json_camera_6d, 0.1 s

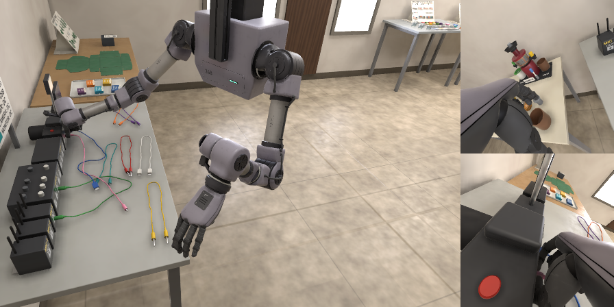R -783 -84 1545, -23 86 45, -12 -48 87, 1, tips 14 35 108, 22 56 110, 5 45 63, -12 44 55, -28 40 50. L -90 203 812, -6 82 57, 66 -40 64, 96, tips 15 12 123, 26 -106 124, 5 -106 125, -16 -106 122, -40 -102 103. Base. Camera 897, 6 -82 -57
{"right": {"position": [-0.783, -0.084, 1.545], "rotation": [-0.967, -0.142, -0.211, -0.119, -0.483, 0.868], "gripper": 0.001, "thumb": [0.014, 0.035, 0.108], "index": [0.022, 0.056, 0.110], "middle": [0.005, 0.045, 0.063], "ring": [-0.012, 0.044, 0.055], "little": [-0.028, 0.040, 0.050]}, "left": {"position": [-0.090, 0.203, 0.812], "rotation": [-0.751, -0.416, 0.513, 0.657, -0.397, 0.641], "gripper": 0.096, "thumb": [0.015, 0.012, 0.123], "index": [0.026, -0.106, 0.124], "middle": [0.005, -0.106, 0.125], "ring": [-0.016, -0.106, 0.122], "little": [-0.040, -0.102, 0.103]}, "base": [0.000, 0.000, 0.000]}

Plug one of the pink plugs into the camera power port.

{"right": {"position": [-0.783, -0.083, 1.545], "rotation": [-0.967, -0.142, -0.212, -0.119, -0.483, 0.867], "gripper": 0.004, "thumb": [0.014, 0.031, 0.108], "index": [0.022, 0.059, 0.110], "middle": [0.005, 0.045, 0.062], "ring": [-0.012, 0.043, 0.056], "little": [-0.028, 0.041, 0.051]}, "left": {"position": [-0.090, 0.203, 0.811], "rotation": [-0.752, -0.415, 0.512, 0.657, -0.397, 0.641], "gripper": 0.096, "thumb": [0.015, 0.012, 0.123], "index": [0.026, -0.105, 0.124], "middle": [0.005, -0.106, 0.125], "ring": [-0.016, -0.106, 0.122], "little": [-0.040, -0.102, 0.103]}, "base": [0.000, 0.000, 0.000]}
